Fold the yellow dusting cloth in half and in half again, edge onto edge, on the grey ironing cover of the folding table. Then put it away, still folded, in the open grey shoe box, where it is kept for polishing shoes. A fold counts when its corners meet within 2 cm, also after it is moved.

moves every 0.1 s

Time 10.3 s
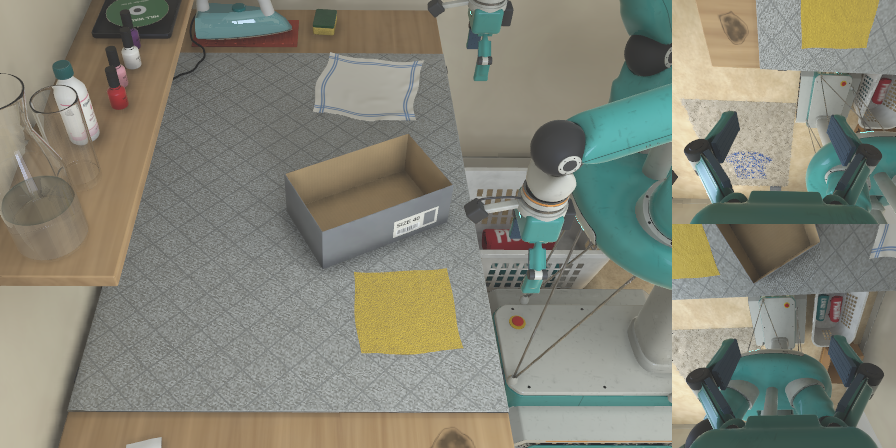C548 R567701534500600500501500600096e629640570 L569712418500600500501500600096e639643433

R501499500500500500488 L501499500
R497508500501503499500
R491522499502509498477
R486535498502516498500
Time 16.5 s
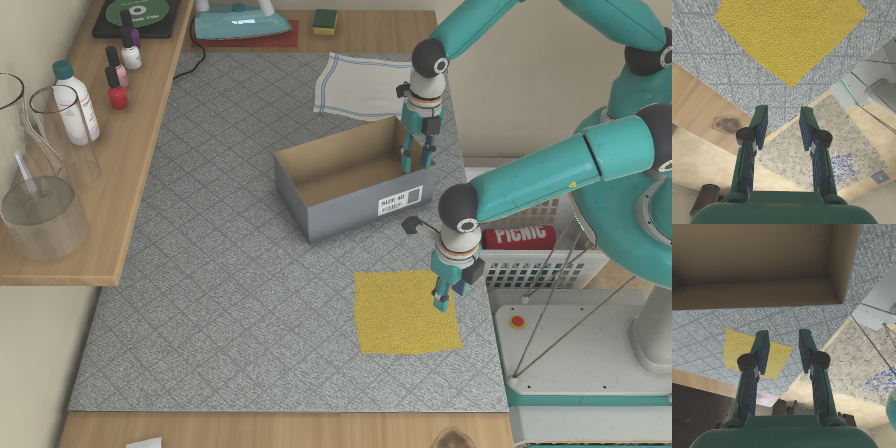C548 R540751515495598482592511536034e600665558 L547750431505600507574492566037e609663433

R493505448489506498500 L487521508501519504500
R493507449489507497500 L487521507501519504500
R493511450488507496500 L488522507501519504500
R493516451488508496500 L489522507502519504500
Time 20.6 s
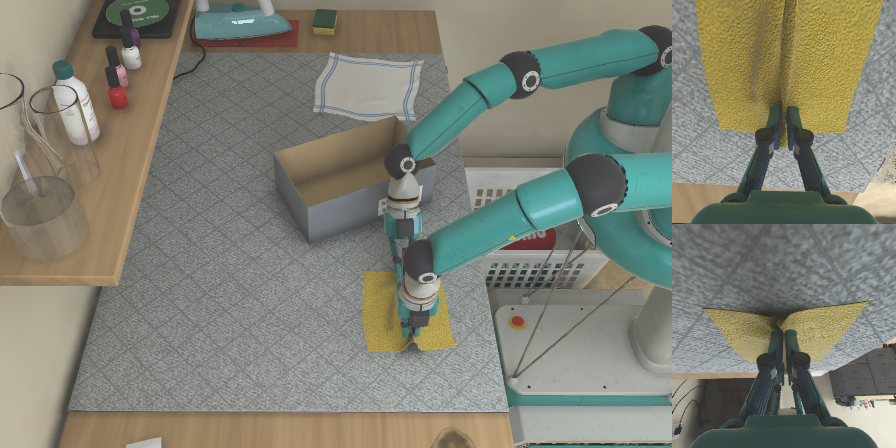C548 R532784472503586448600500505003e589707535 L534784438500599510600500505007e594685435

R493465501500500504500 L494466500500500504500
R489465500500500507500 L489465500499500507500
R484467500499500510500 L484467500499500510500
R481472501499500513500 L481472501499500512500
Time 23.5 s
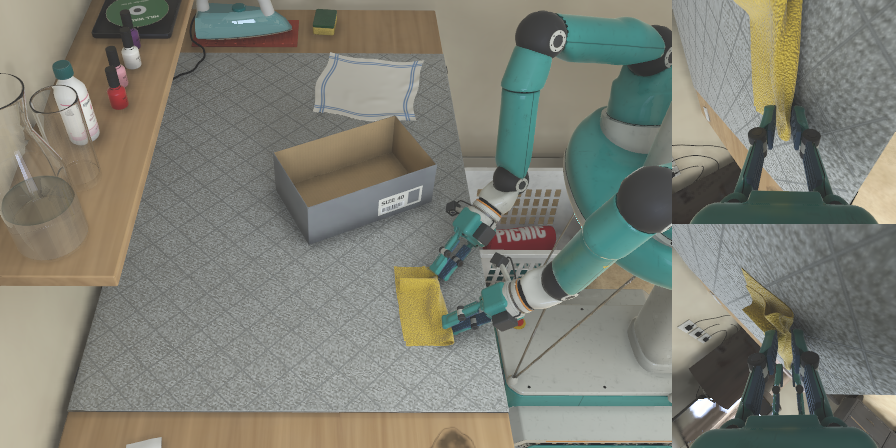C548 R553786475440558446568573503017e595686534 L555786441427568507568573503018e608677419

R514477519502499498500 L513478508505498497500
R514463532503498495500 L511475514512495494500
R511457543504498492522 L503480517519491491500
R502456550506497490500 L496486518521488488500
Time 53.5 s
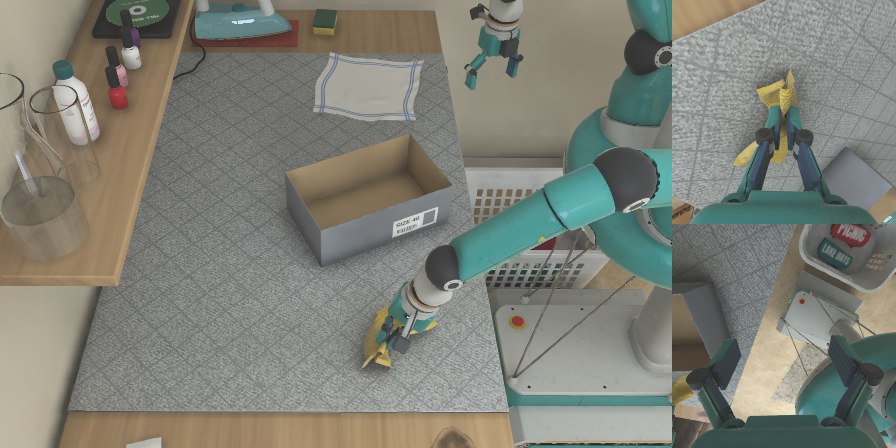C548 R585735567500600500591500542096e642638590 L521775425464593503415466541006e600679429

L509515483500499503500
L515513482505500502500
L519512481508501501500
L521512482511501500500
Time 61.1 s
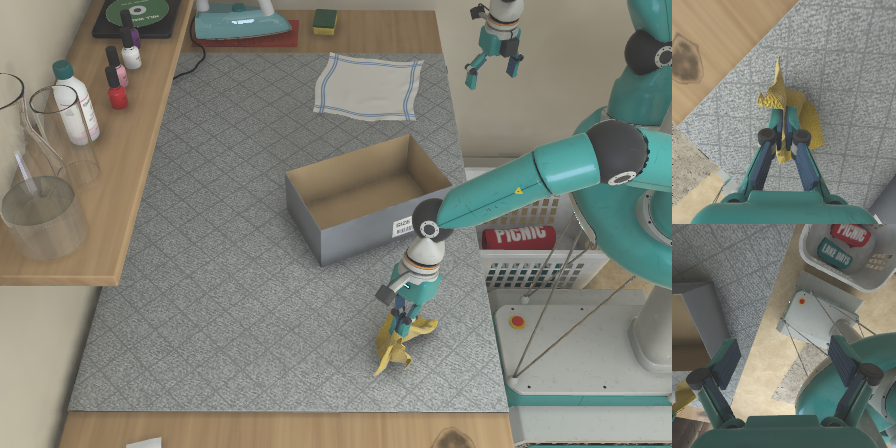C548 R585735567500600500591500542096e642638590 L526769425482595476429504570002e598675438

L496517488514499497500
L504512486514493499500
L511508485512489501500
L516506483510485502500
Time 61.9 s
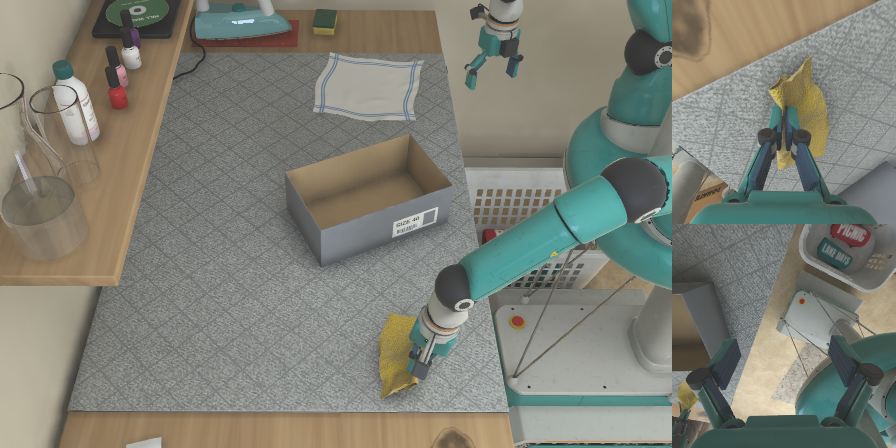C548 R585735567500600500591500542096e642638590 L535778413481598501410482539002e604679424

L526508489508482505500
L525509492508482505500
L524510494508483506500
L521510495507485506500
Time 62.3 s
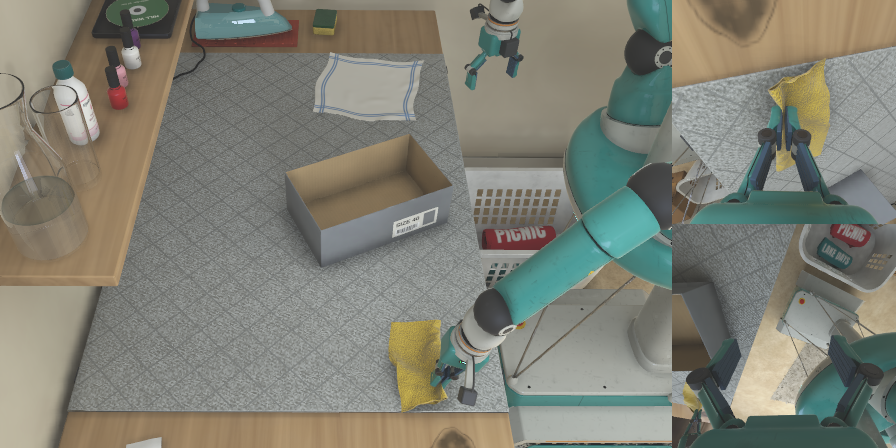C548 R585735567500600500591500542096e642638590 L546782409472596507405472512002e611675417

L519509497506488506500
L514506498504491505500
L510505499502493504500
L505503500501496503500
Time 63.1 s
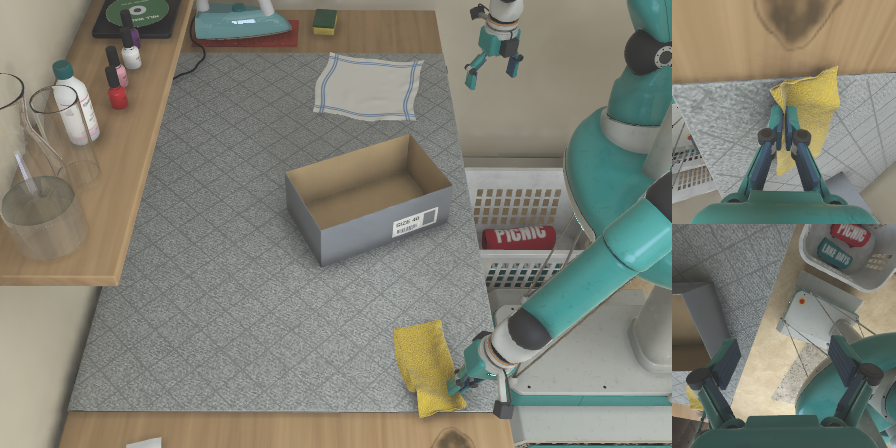C548 R585735567500600500591500542096e642638590 L552786407463593508407463495002e615674413

L500499500
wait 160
L501499500500500500518
hold
hold
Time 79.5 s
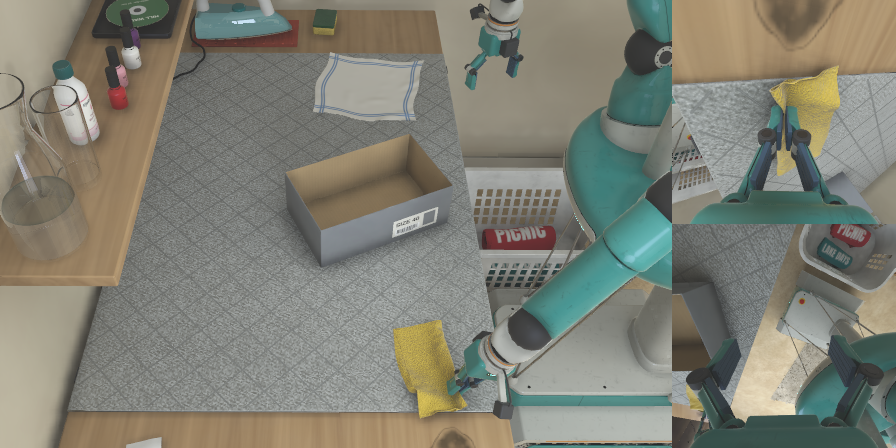C548 R585735567500600500591500542096e642638590 L552786407463593508407463495003e615674413

hold
hold
hold
L500498500
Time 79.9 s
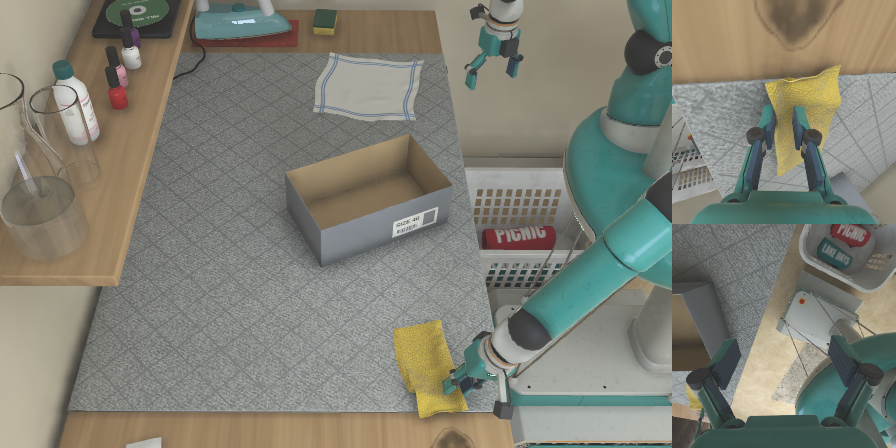C548 R585735567500600500591500542096e642638590 L552786407463593508407463495020e615674413

L502488502500501500500
L506474506499503501500
L504469512497510501500
L500474519494519499508
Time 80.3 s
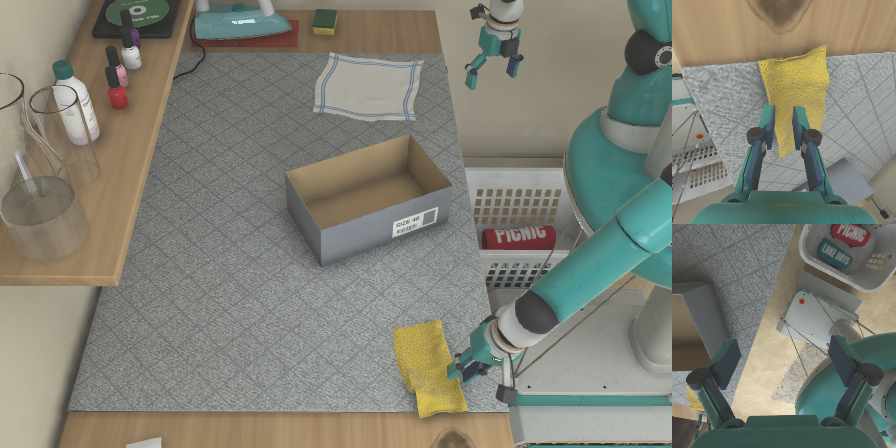C548 R585735567500600500591500542096e642638590 L554777411463592509407463506020e619668416

L494483522493524498500
L492488522493525498500
L491492522493525497500
L491494523492525497500
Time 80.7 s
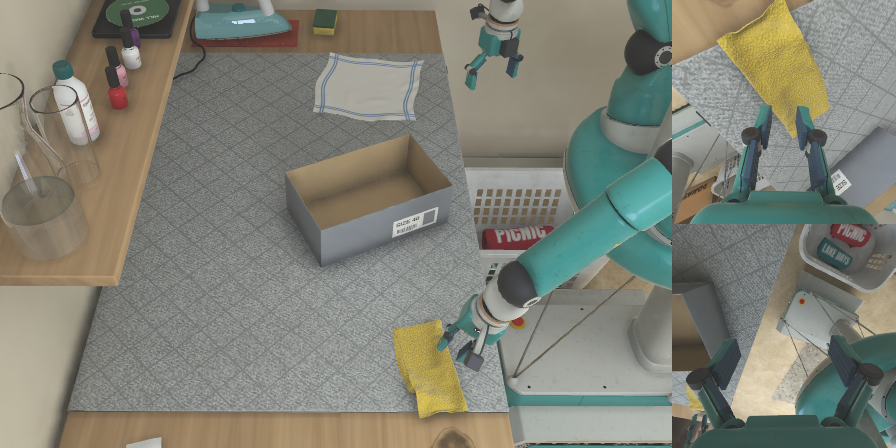C548 R585735567500600500591500542096e642638590 L550773421470595511415469543028e617665421

L490497523492524497500
L490498522492524496500
L490499521491524496500
L490501521491524496500
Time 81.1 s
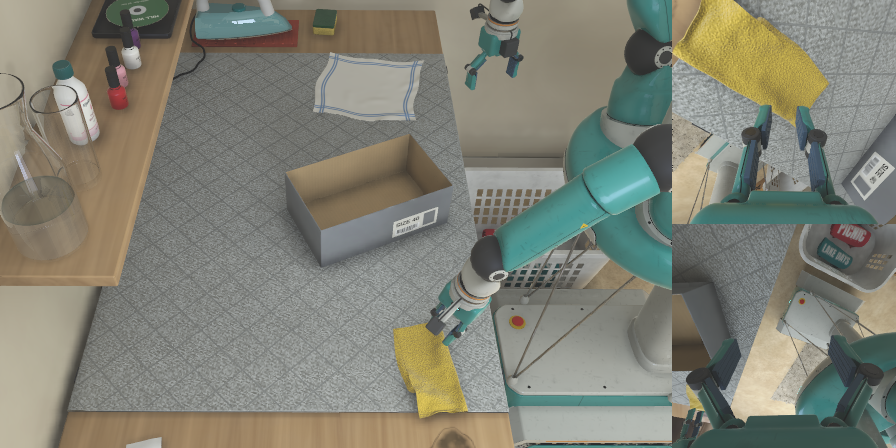C548 R585735567500600500591500542096e642638590 L546773430479597508435480573028e611665427

L490502521491523496500
L490504521490523496500
L490505519489523496500
L491507518489523495500
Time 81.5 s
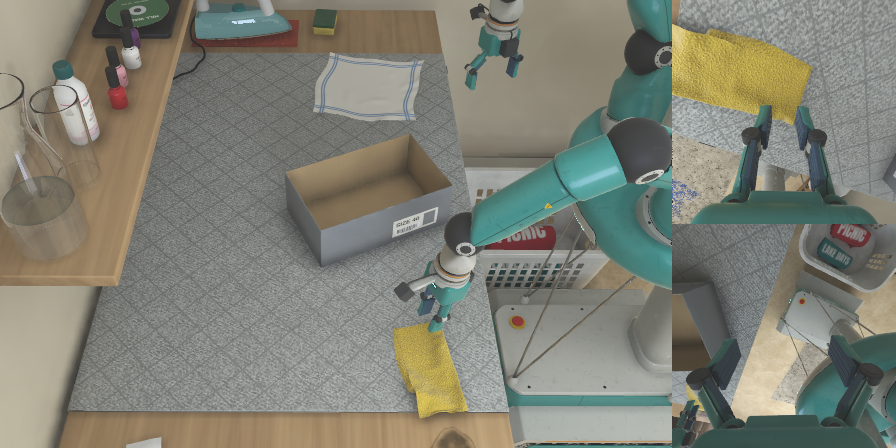C548 R585735567500600500591500542096e642638590 L542775438486599499463496593028e604668434

L493510515491520495500
L495511511493515495500
L498508505495508497500
L500503502498503499500
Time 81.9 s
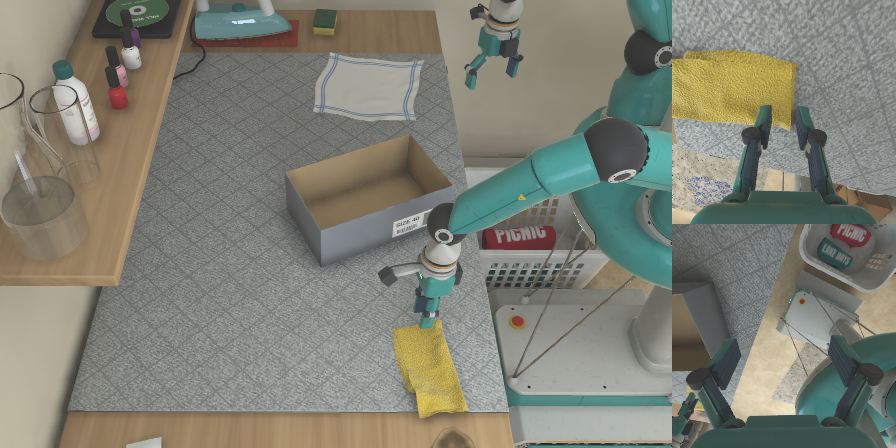C548 R585735567500600500591500542096e642638590 L540779442491599491481507598028e599673439

hold
hold
L497511500500499495500
L495523500500499490500
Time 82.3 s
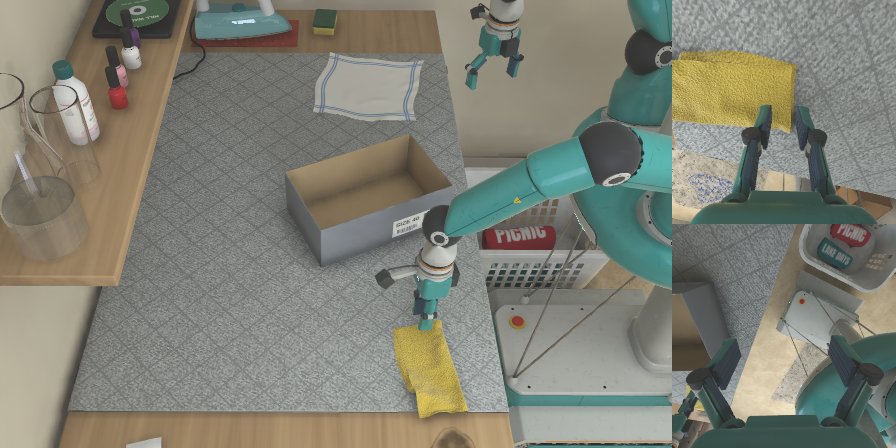C548 R585735567500600500591500542096e642638590 L539782442496600491481508598028e597675440

L497525500500500491500
L499516500500500497491
L501507498
L502503496500500500482
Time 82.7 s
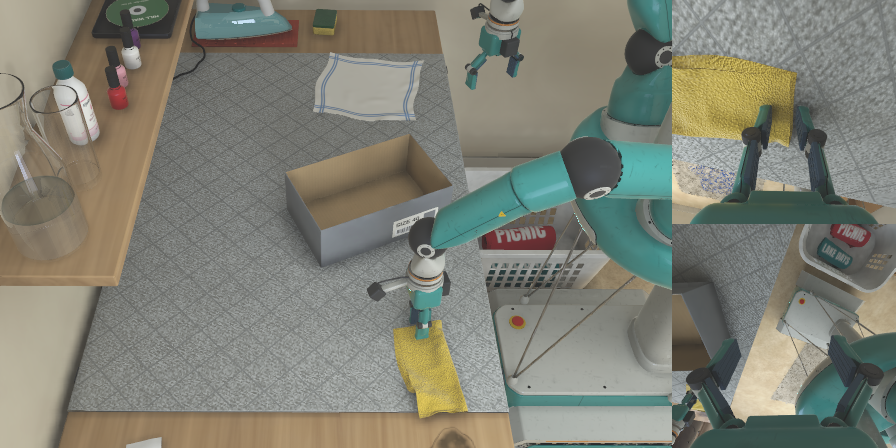C548 R585735568500600500591500542096e642638590 L539788442501600492481509598026e593684441

L502503495
L502503493500500500490
L502502493500500500494
L502502493499500500495
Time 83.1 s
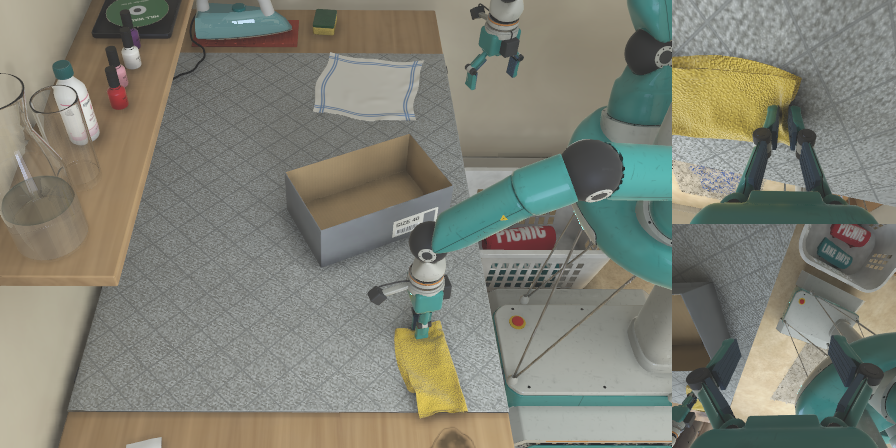C548 R585735567500600500591500542096e642638590 L539788440502600492482508598012e593684440

L502502495499500500495
hold
L501502499
hold
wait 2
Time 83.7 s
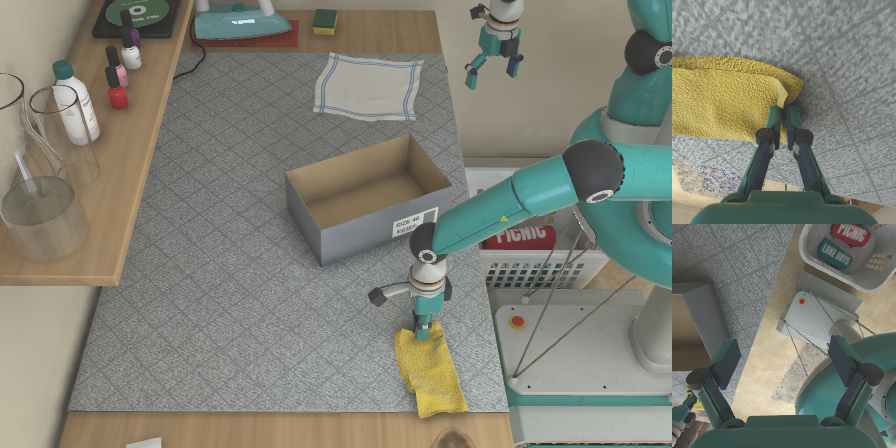C548 R585735568500600500591500542096e642638590 L539789440501600491482509598006e593684440

L501497501497500499500
L500493505494500499500
L497492513491500499500
L496494522490500498490
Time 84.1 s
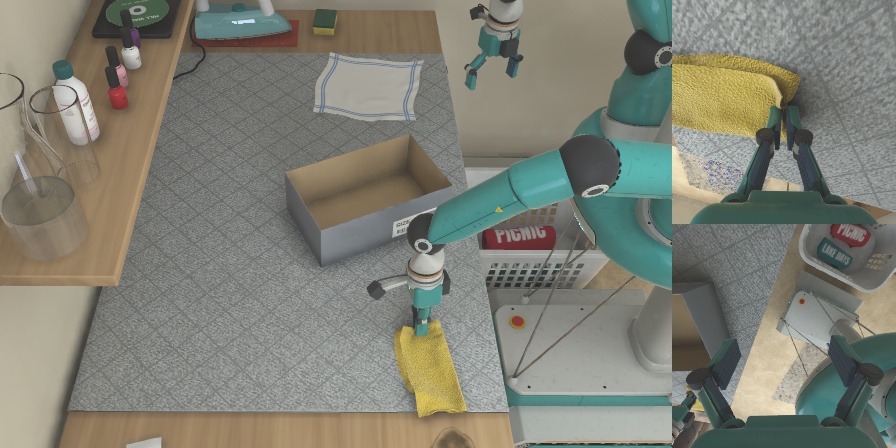C548 R585735567500600500591500542096e642638590 L539787442503599484482516597006e592683443

L495497528490500498500
L494498530492500499500
L494499531496500499500
L494499530
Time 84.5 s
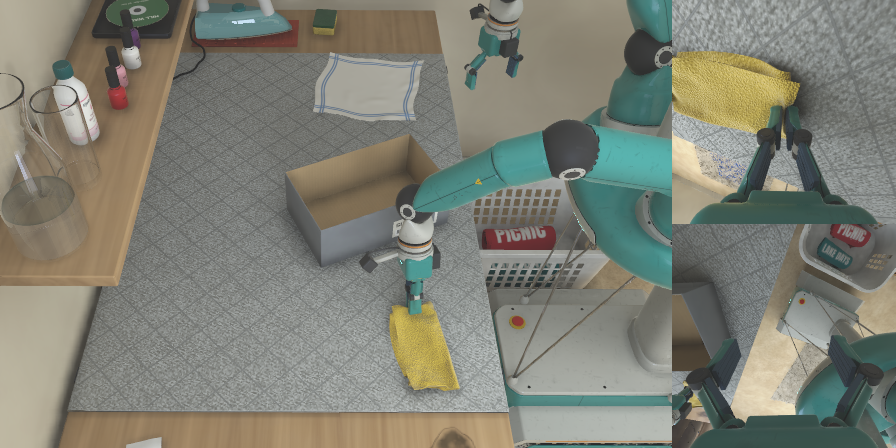C548 R585735567500600500591500542096e642638590 L537786453505596473482527595004e588686455

L494498528503500501500
L495498526506500501500
L496498520507500502500
L498499513507500502500
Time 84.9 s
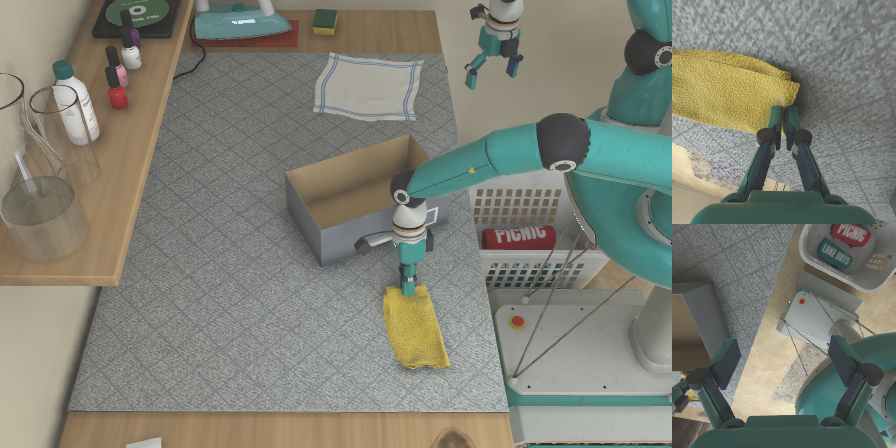C548 R585735567500600500591500542096e642638590 L534786465504598479482522596004e587686460

L499498506505500501500
hold
hold
L500499500
L500498500
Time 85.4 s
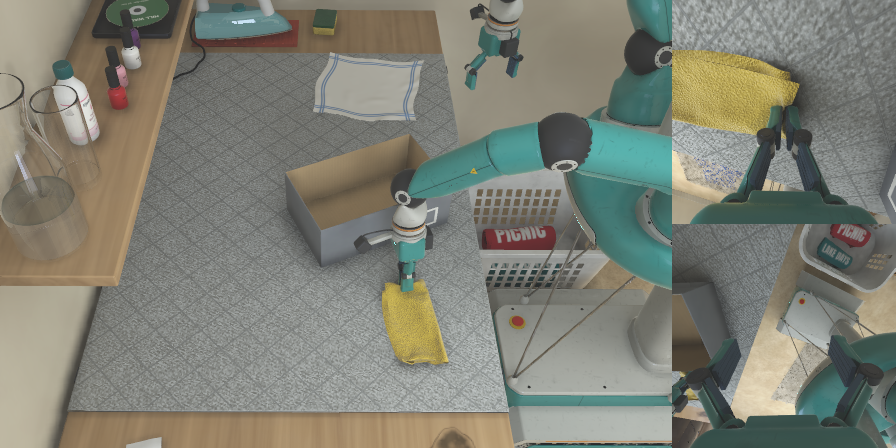C548 R585735567500600500591500542096e642638590 L534786467503599483482517597004e588686459

L501493498504500501500
L502487495508500502500
L503481489511500502500
L504477483513500503500
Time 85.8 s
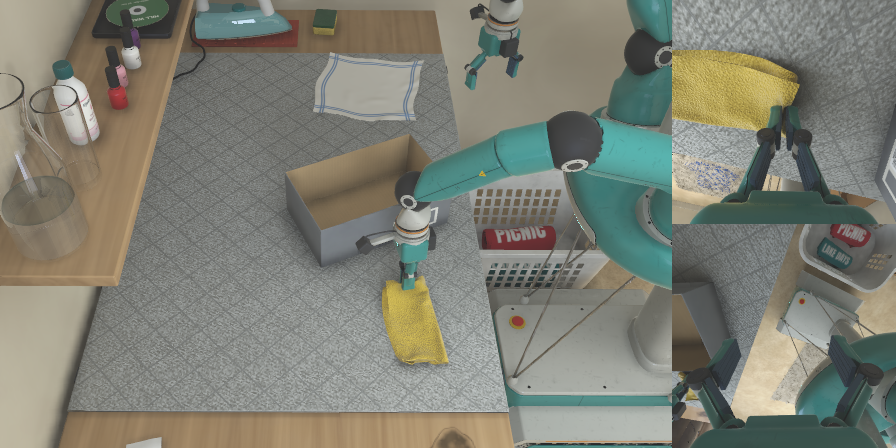C548 R585735567500600500591500542096e642638590 L534782464501600492481508598004e590681454

L505475477515500503500
L506477472517500503500
L506481468518500503500
L507486465518500504500
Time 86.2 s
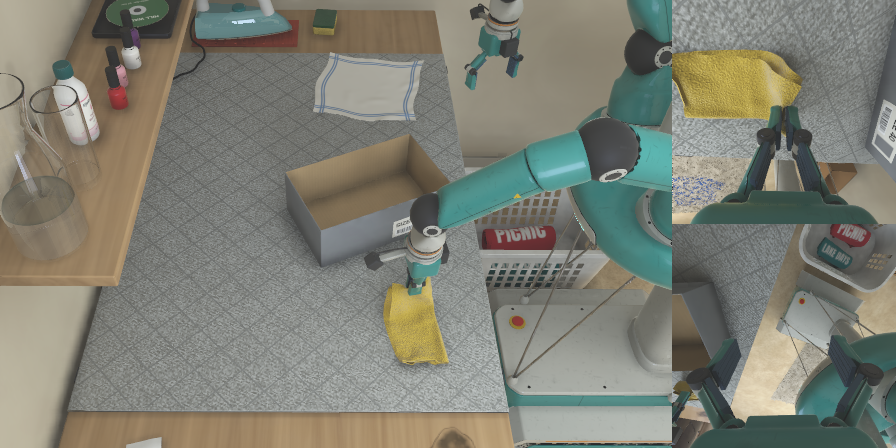C548 R585735567500600500591500542096e642638590 L536773453497599516481484597004e597675440

L507493463518500504500
L506500465517500504500
L504502478512501503500
hold
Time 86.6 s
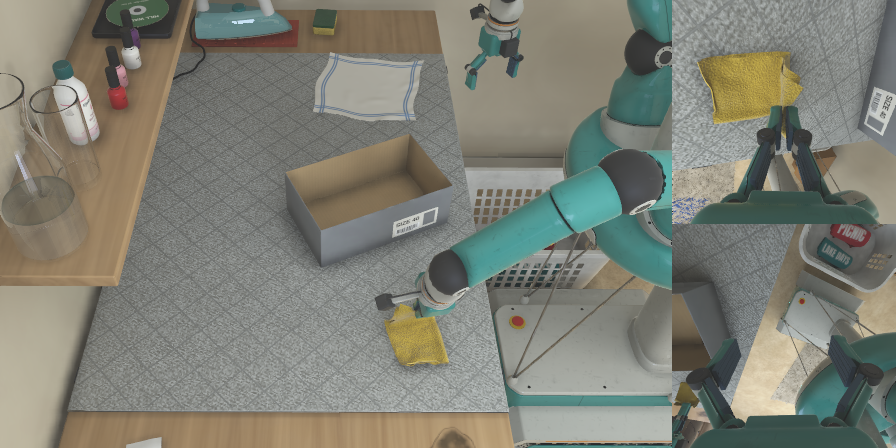C548 R585735567500600500591500542096e642638590 L538772439492592539483461590004e602678427

L501498501500500500500
hold
L500499500
hold
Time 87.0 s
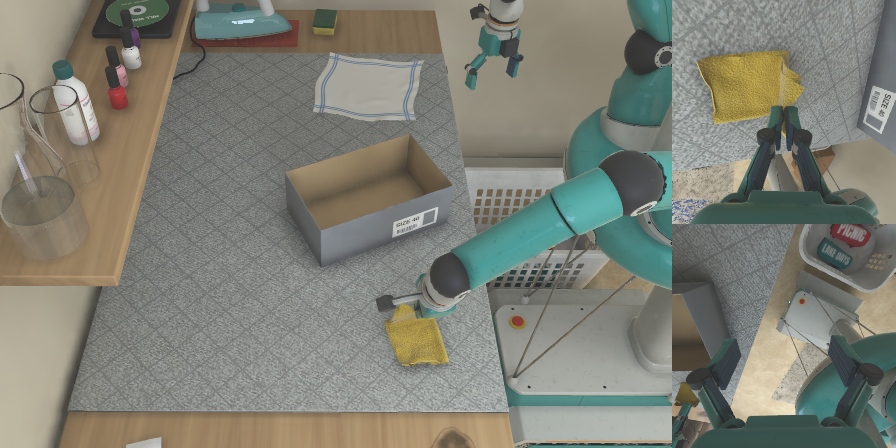C548 R585735567500600500591500542096e642638590 L538772440492592538483461590004e602678427

hold
L503508488508500501500
L504517475515500503500
L504523471518500504500
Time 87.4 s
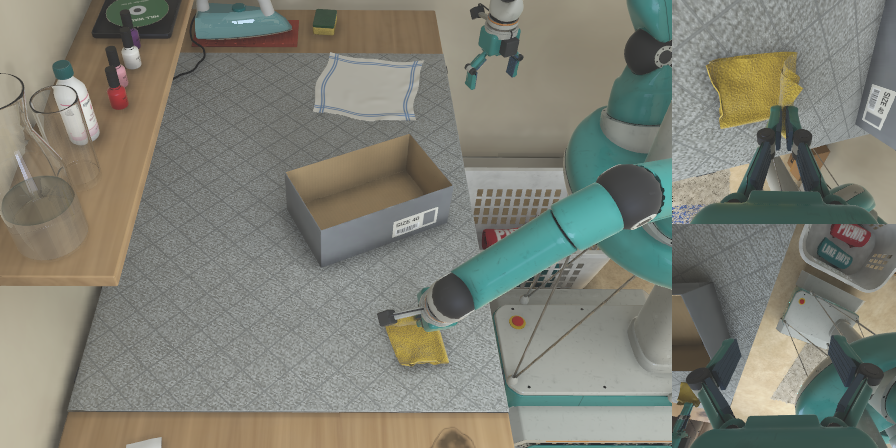C548 R585735568500600500591500542096e642638590 L539776435491587548483451586004e602684422

L504524476517500504500
L504522482514500503500
L503518486510500502516
L502509491505500501500
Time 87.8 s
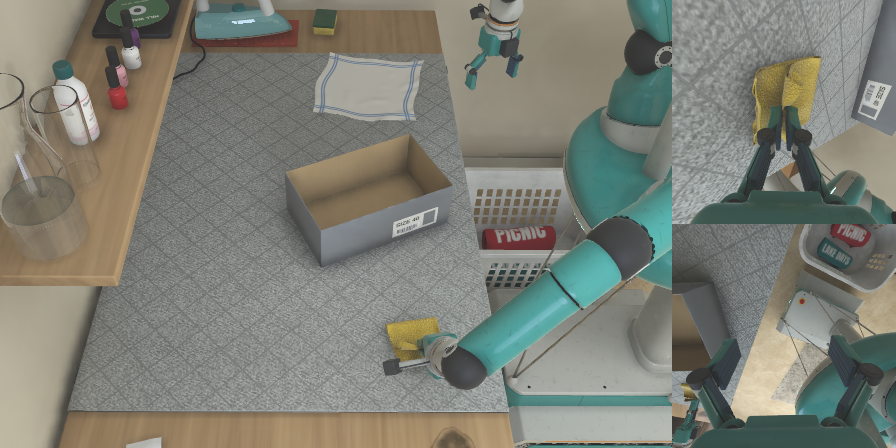C548 R585735567500600500591500542096e642638590 L540785426488575565486434574004e602702415

L501501497
hold
hold
hold
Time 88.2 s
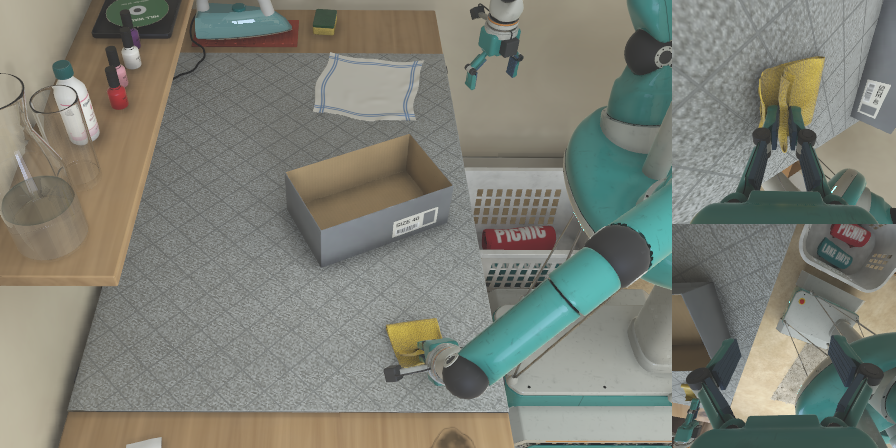C548 R585735567500600500591500542096e642638590 L540786425488574566486433573016e602703414

hold
hold
hold
L502488492499499501500
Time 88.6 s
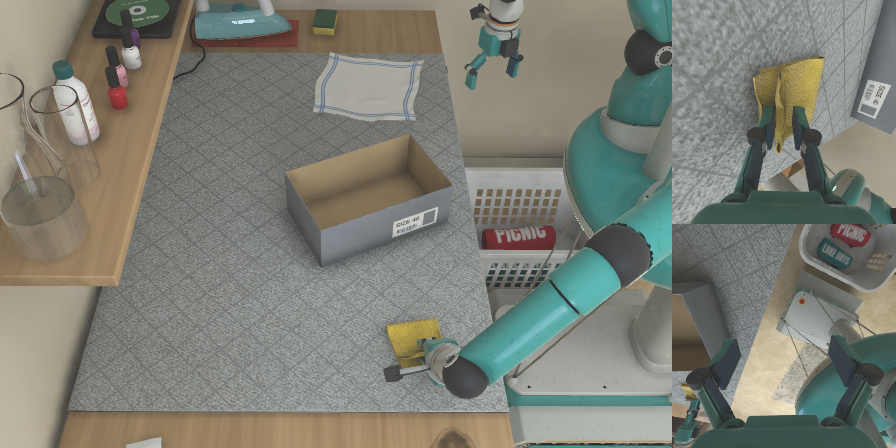C548 R585735567500600500591500542096e642638590 L540786425488574566486433573020e602703414

L503478486496498500500
L502475487488499496500
L499478495482500491494
L494482502478501490500
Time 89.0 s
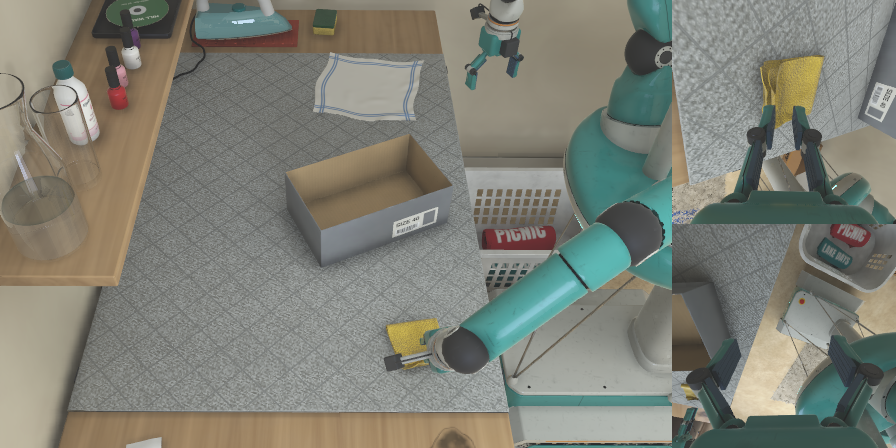C548 R585735567500600500591500542096e642638590 L540776421493586550481450584019e603693416

L492488506476501491500
L491493510476501492500
L489495514476501494500
L488499517475502497500
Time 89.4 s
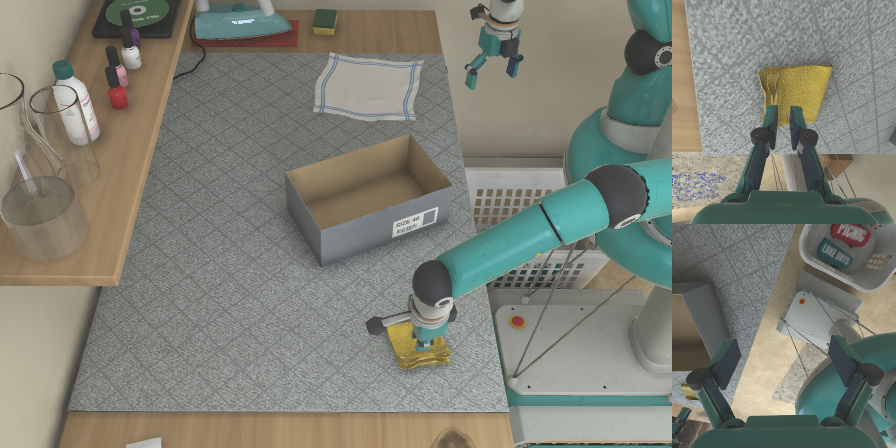C548 R585735567500600500591500542096e642638590 L537774425502598521479479596014e598685427

L487503517476502499500
L489508515480502500500
L493510511485501500500
L497507506492501501500
